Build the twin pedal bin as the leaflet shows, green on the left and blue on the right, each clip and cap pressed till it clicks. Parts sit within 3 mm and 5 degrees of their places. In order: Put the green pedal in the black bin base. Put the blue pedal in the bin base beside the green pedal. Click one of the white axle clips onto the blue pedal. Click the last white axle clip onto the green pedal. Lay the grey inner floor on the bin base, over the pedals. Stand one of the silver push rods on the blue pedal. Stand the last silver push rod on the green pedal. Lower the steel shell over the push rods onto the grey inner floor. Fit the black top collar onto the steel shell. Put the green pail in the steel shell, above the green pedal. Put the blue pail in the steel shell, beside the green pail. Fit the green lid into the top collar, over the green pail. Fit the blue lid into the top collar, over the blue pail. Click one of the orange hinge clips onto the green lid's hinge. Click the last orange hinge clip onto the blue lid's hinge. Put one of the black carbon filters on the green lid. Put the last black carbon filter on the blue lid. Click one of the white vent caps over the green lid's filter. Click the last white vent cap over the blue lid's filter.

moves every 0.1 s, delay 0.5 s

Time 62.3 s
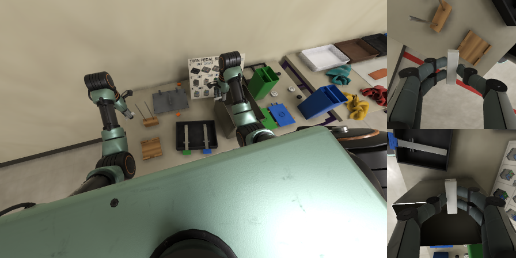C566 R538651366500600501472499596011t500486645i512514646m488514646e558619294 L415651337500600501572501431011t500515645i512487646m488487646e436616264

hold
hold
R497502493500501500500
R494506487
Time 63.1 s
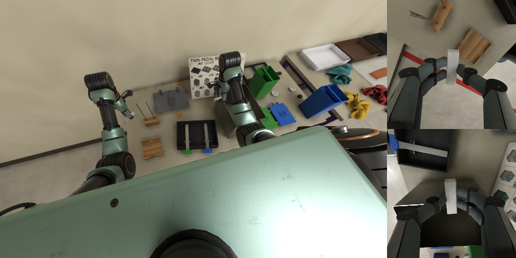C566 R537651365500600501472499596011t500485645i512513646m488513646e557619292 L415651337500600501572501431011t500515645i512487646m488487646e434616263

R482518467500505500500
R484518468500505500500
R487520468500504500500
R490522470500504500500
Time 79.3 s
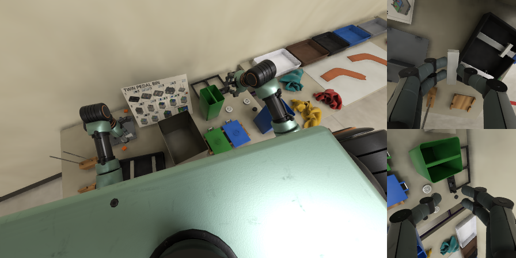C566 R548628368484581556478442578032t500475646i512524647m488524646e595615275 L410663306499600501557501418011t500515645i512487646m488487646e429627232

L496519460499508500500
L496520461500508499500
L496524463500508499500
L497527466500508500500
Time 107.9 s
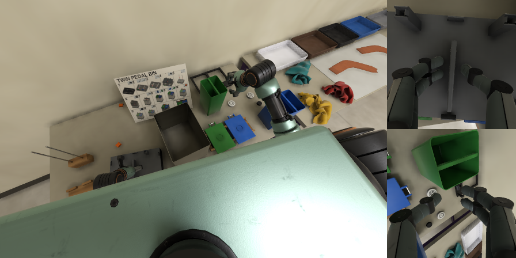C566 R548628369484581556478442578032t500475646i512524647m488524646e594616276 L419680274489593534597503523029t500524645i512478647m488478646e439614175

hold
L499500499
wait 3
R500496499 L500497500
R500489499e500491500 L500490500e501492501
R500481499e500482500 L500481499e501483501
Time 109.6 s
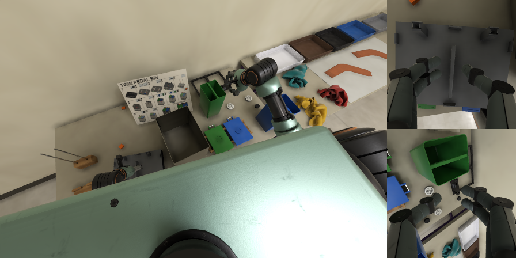C566 R548627369484581556478442578032t500475646i512524647m488524646e595614277 L419678274489593534597503523032t500525645i512476647m488476647e439613175

hold
L500499500i500501500m500501500
L499497505503501500500m500501500
L498495511507502500500m500501500
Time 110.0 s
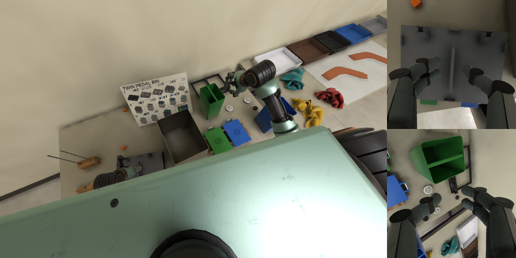C566 R548629369484581556478442578032t500475646i512524647m488524646e594616276 L419680274489593534597502523032t500525645i512476647m488476647e439615176

L497492518511503500500m500499500
L496490524514503501500m500499500
L495488528516504501500
L495488529518504501500
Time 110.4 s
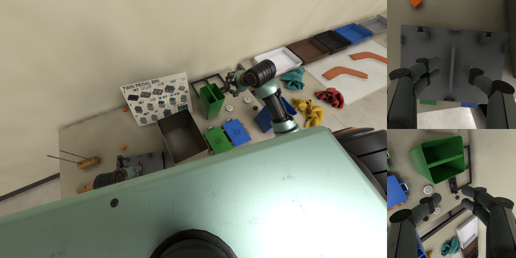C566 R548628369484581556478442578032t500475646i512524647m488524646e594615276 L419680274489593534597502523032t500525645i512476647m488476646e439615176

L494488528518503500500
L492489526518502500500
L490490524518502500500
L488492522519501501500
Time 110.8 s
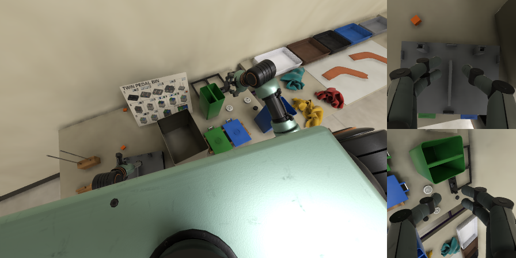C566 R548628369484581556478442578032t500475646i512524647m488524646e594615276 L418676283490586549598500520032t500525645i512476647m488476647e435615176

L486492520519499501500
L484492518518498501500
L482491515517497501500
L479491512517495501500
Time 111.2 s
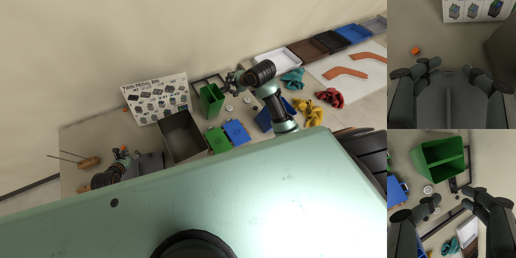C566 R548628369484581556478442578032t500475646i512524647m488524646e594615276 L416672294492574567599496515032t500525645i512476647m488476647e431615177

L475493508517493501500
L471496505517492501500
L465501499515490502500
L458506495513488503500
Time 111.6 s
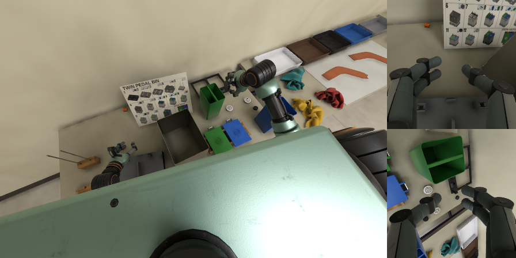C566 R548628369484581556478442578032t500475646i512524647m488524646e595615276 L410668304492554584599493514032t500525645i512476647m488476647e427615178

L455511489511487504500
L457513485509487504500
L458515481507486504500
L459516477505486504500
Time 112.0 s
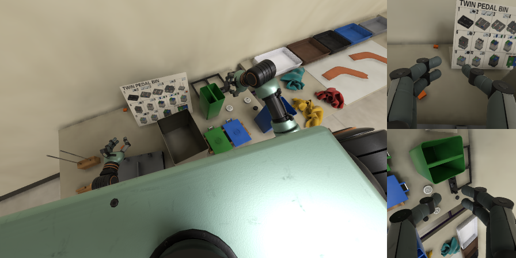C566 R548628369484581556478442578032t500475646i512524647m488524646e595615276 L398665308482530594597490522032t500525645i512476647m488476647e423616181

L461517474504486505500
L464516472504486505500
L465514470503486506500
L468511469502487506500
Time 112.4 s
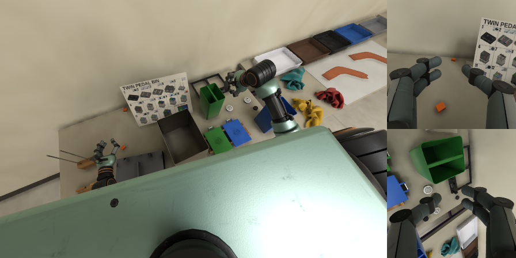C566 R548628369484581556478442578032t500475646i512524647m488524646e595615276 L382668304467516593593490535032t500525645i512476647m488476647e421617185

L473509472501488505500
L478508476501490504500
L485505482500492503500
L491503488500495502500
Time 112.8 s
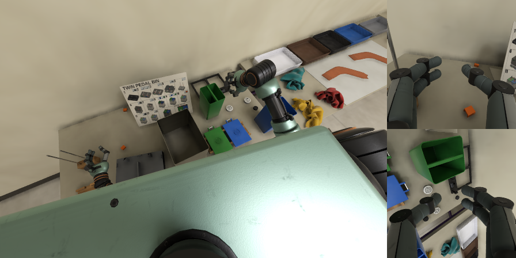C566 R548628369484581556478442578032t500475646i512524647m488524646e595615276 L363675293447506584584494554032t500525645i512476647m488476647e419619190

L496501493
hold
hold
Li500501500m500501500
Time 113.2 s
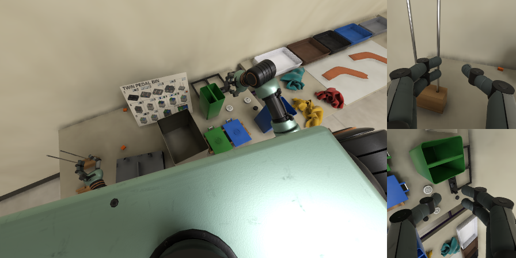C566 R548628369484581556478442578032t500475646i512524647m488524646e595615276 L352679283435501576576498565032t500525645i512476647m488476647e418619192

L498500501t500496500i500504500m500505500
L495500504i500504500
L492499508500499500500t500496500
L489499510t500497499i500504499m500503499
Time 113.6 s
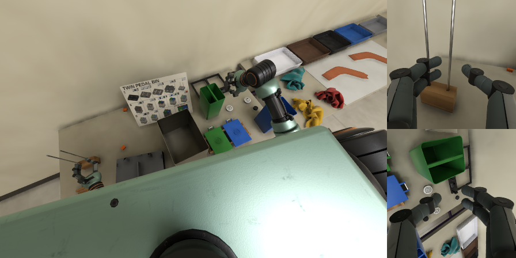C566 R548628369484581556478442578032t500475646i512524647m488524646e595615276 L350680279432500573573499568032t500525645i512476647m488476647e418620192

L487499511t500499500i500501500m500501500
L486499511t500497499i500503499m500503499
L489500509t500494498i500505498m500505498
L491500508t500501501i500499500m500499500
L494499506
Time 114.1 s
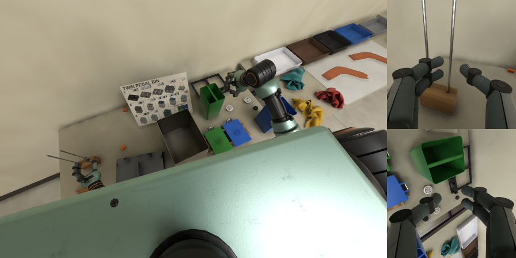C566 R548628369484581556478442578032t500475646i512524647m488524646e595615276 L348680281432500573573499568024t500521645i512480647m488480647e417620195

L496500503500499500500
hold
hold
Lm500500501
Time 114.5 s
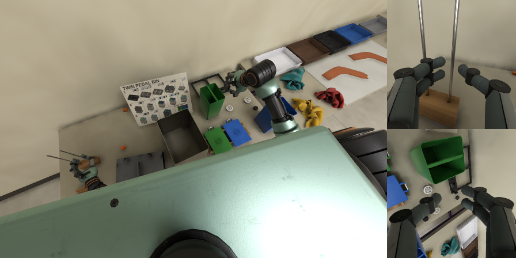C566 R548628368484581556478442578032t500475646i512524647m488524646e595615276 L342680286432500573573499568015t500517644i512484645m488484645e414621201

hold
L500499499t500496500i500503500m500503500
Lt500495500i500504500m500505500
Lt500495500i500504500m500505500
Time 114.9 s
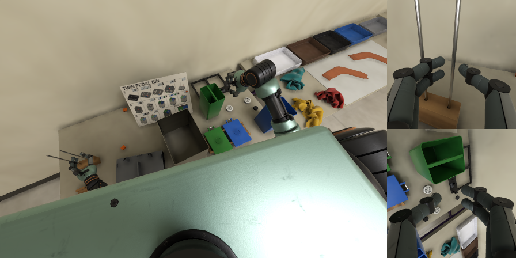C566 R548628368484581556478442578032t500475646i512524647m488524646e595615276 L340680288431500572572499569022t500520645i512481646m488481646e413622203

Lt500495500i500504500m500505500
Lt500495500i500504500m500505500
Lt500495500i500504500m500505500
Lt500495500i500504500m500505500
Lt500495500i500504500m500505500
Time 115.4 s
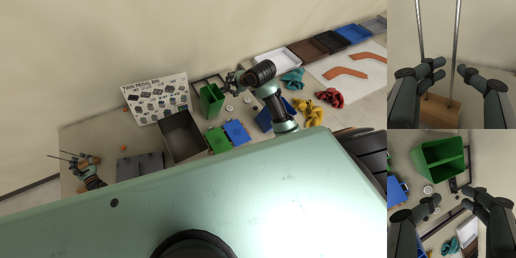C566 R548628368484581556478442578032t500475646i512524647m488524646e595615276 L340680288431500572572499569014t500516645i512484646m488485647e413622203

Lt500500499i500504501m500501500
Lt500496498i500502499m500504498
Lt500487494i500508496m500511495
Lt500478489i500514493m500516492
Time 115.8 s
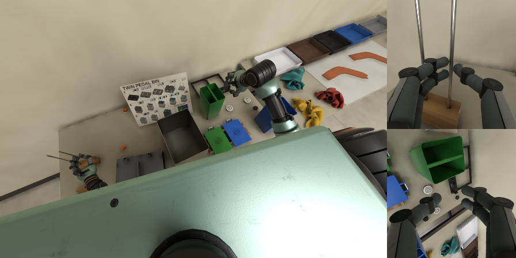C566 R548628368484581556478442578032t500475646i512524647m488524646e595615276 L340680288431500572572499569005t500511646i512488646m488489647e413622203

Lt500477487i500516492m500518491
L501498499i500516492m500518491
L501495497t500481490i500515493m500517492
L502490494t500484491i500512494
L502482494
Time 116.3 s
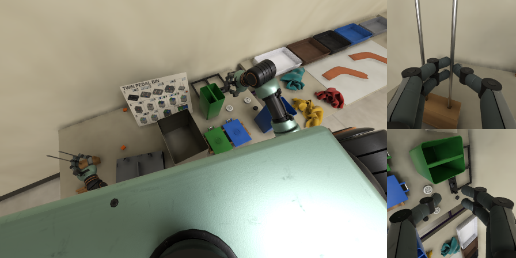C566 R548628368484581556478442578032t500475646i512524647m488524646e595615276 L340680288431500572572499569001t500509645i512491646m488491647e413621203

L502475494t500483490i500511494
L503471495m500513493
L504470495
L503469495
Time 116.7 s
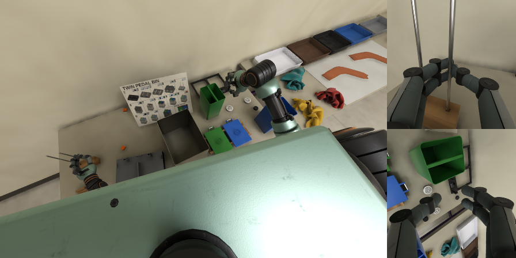C566 R548629368484582556478442578032t500475646i512524647m488524646e596615275 L340679288431500572572499569000t500503643i512496644m488496645e414621200

L502469494
L502473494
L502476495i500511495
L502482496
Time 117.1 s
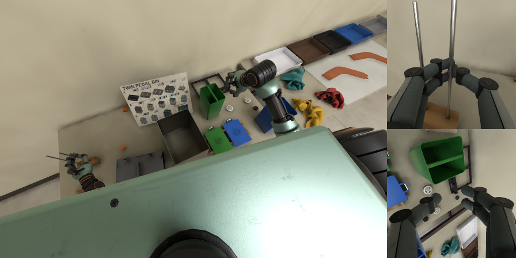C566 R548628368484581556478442578032t500475646i512524647m488524646e596615275 L340670288431500572572499569000t500503643i512497644m488497645e411617192

L502487496
L502492496m500513493
Lt500482490
hold
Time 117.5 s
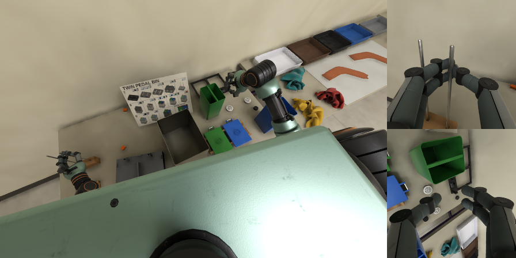C566 R548628368484582556478442578032t500475646i512524647m488524646e596615275 L340660288431500572572499569000t500503643i512497644m488498645e407613186

hold
L502497495t500491495i500506497m500507497
L503497495t500501500i500501500m500501500
L504498494501501501500t500502500i500499500m500499500
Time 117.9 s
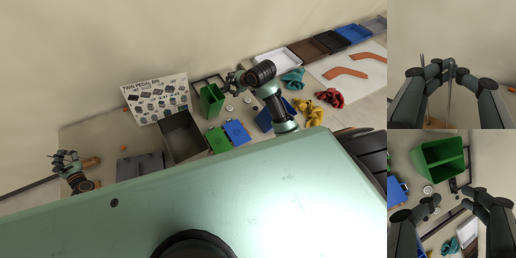C566 R548628368484581556478442578032t500475646i512524647m488524646e595615275 L340656288431500572572499569000t500503643i512498644m488498644e405610184

L505498494t500502500i500497500m500497500
L505499495t500502499i500496500m500496500
L504499496t500506499i500491500m500491500
Lt500515500i500483501m500483500
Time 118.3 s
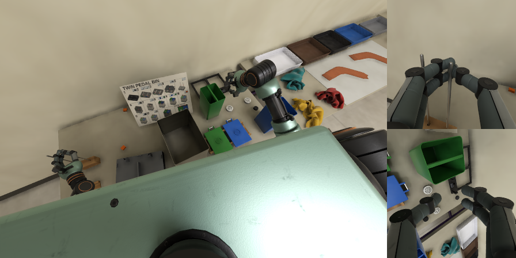C566 R548628368484581556478442578032t500475646i512524647m488524646e595615275 L340655288431500572572499569000t500503644i512497644m488497645e405610184

Lt500516500i500481501m500482500
L501499499t500510500i500490501m500490500
Lt500502501i500498501m500497501
Lm500501501
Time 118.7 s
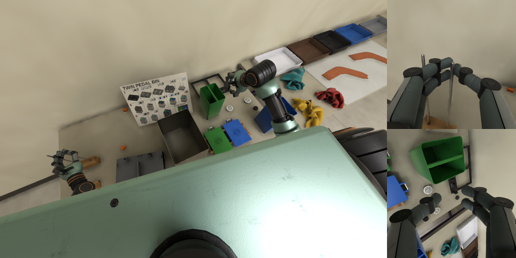C566 R548628368484581556478442578032t500475646i512524647m488524646e595615276 L342655287432499573573499568000t500510645i512493645m488492646e405609184

Lt500499500
R501501499 L501501499
R501508499e500509500 L501508499e500509500
R500517499e500518500 L500517499e499517500
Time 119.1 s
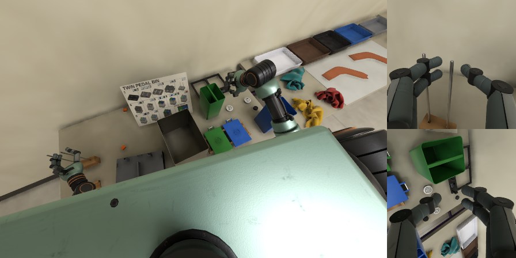C566 R548628369484581556478442578032t500475646i512524647m488524646e595615276 L342655287432499573573499568031t500525645i512476646m488477646e405609184

R500523499e499524499 L500523499e500523500
R500523499e499523498 L500523499e501523501
R501523499e500522499 L501522499e501523501
R501516499e501520502 L501516499e497518498
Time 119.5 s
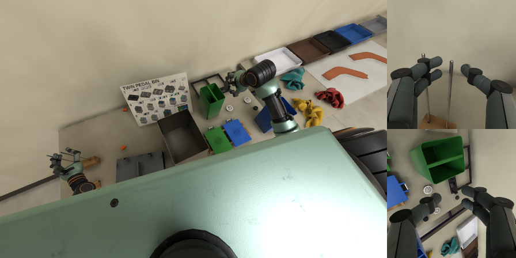C566 R548629369484581556478442578032t500475646i512524647m488524646e595616276 L342655287432499573573499568029t500524645i512478647m488477647e405610184

R501508498e501512503 Le497511497
hold
L500499499
hold
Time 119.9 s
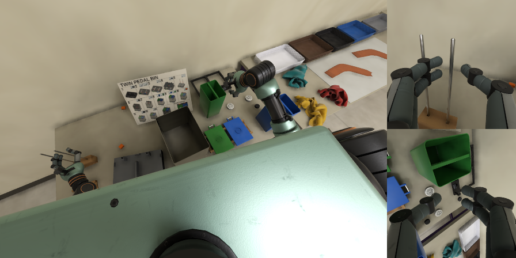C566 R548630368484581556478442578032t500475646i512524647m488524646e594617275 L342657287432499573573499568029t500524645i512478647m488477647e406611184

hold
Lt500497500i500504500m500504500
Lt500496500i500506500m500505500
Lm500505500
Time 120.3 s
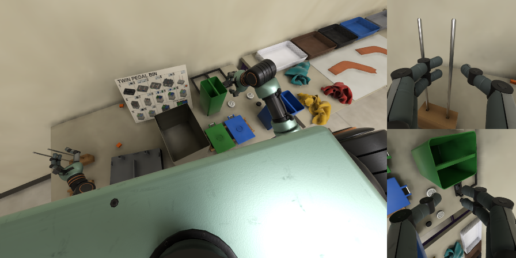C566 R548628368484581556478442578032t500475646i512524647m488524646e595615276 L342655287432499573573499568029t500524645i512478647m488477647e405609183

Lt500496501i500506500m500505500
Lt500496501i500506500m500505500
Lt500495500i500506500m500505500
Lt500494500i500506500m500505500
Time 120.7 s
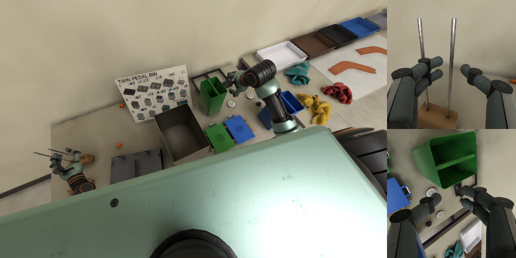C566 R548628368484581556478442578032t500475646i512524647m488524646e595615276 L342655287432499573573499568026t500522645i512480647m488479647e405609184

Lt500494500i500506500m500506500
Lt500494500i500506500m500506500
Lt500494500i500505500m500506500
Lt500496498i500504498m500503499
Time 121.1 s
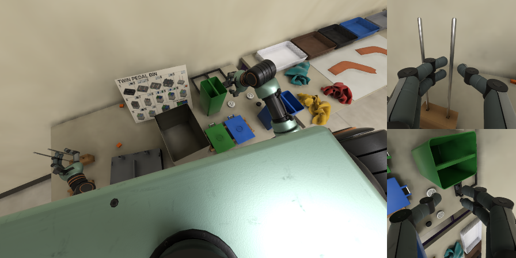C566 R548628368484581556478442578032t500475646i512524647m488524646e595615276 L342655287432499573573499568013t500517646i512487647m488486647e405609184

Lt500488494i500510495m500509496
Lt500480488i500516491m500515492
Lt500477487i500518491m500517491
hold
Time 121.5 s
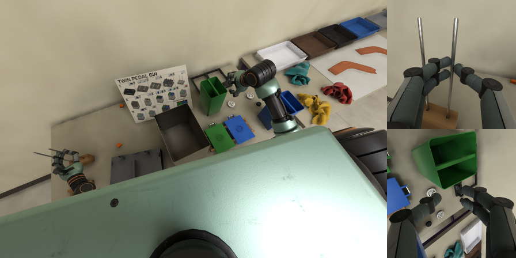C566 R548628368484581556478442578032t500475646i512524647m488524646e595615276 L342655287432499573573499568002t500511647i512492648m488491647e405609184

Li500518491
L501499499499500499500
L500498500
L499498500499500499500
L499498500499500499500
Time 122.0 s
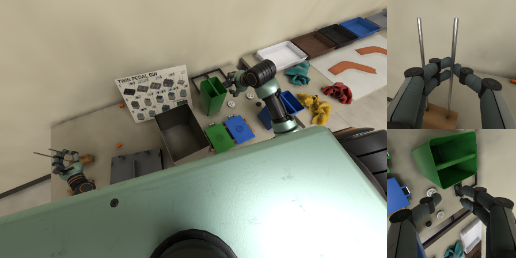C566 R548628368484581556478442578032t500475646i512524647m488524646e595615276 L342655287432499573573499568000t500509645i512494646m488493646e405609183

hold
hold
hold
hold
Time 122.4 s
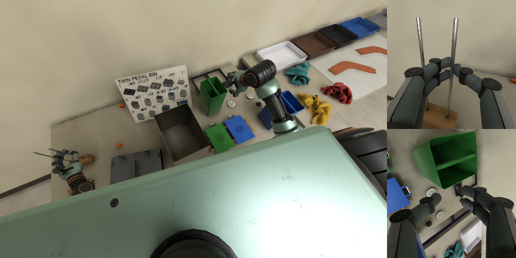C566 R548628368484581556478442578032t500475646i512524647m488524646e595615276 L341655288432501573573499568000t500509645i512495646m488493646e404609184

hold
Lt500486493i500510495m500511495
L503500494t500495497i500504498m500504498
L504500493t500501500i500499500m500499500
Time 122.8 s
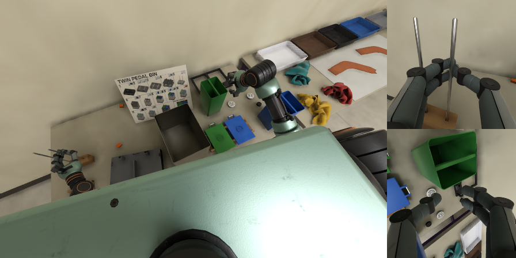C566 R548628368484582556478442578032t500475646i512524647m488524646e595615275 L341655288432502573573499568000t500505643i512498645m488496645e404608183

L505500492t500502500i500498500m500498500
L507500490501500501500t500502500i500497500m500497500
R501499499 L508500488t500501499i500497499m500497499
L508500490t500509499i500487499m500489499
L505499494501500501500t500520499i500478499m500480500
Lt500516501i500481501m500483501
